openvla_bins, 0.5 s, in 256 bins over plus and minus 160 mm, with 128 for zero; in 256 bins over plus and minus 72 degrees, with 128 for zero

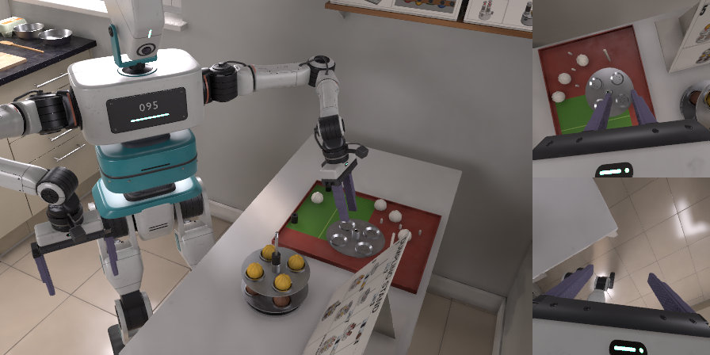R -417 230 1107, -2 83 56, -89 24 -38, 128. L 233 97 1374, 25 88 40, -53 47 -71, 45. Base. Camera 1758, 2 -83 -56

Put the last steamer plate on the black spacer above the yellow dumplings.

128 128 128 128 128 128 255 154 144 167 120 152 136 78 128 128 128
